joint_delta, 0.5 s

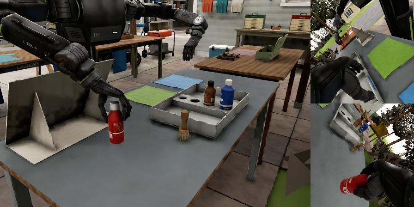R joints 98 75 -122 97 107 -28 -50, 519 -368 961, 21 -15 -97, 59 81 0, 36, tips 13 18 104, 17 65 105, 3 66 105, -11 60 102, -23 60 92. L joints 57 89 -70 105 124 -71 -85, 372 368 1005, 0 0 -100, 1 100 0, 60, tips 13 -3 104, 17 -76 105, 3 -76 105, -11 -76 102, -23 -78 91. Torso joints 797. Base. Camera 979 -810 1260, -54 76 -37, 82 58 0

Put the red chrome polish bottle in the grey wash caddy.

R511446503596382504639485t503541481i499472492m501483495r500497499l500500500 L500500500500500500500499t500500500i500500500m500500500r500500500l500500500 B500500500
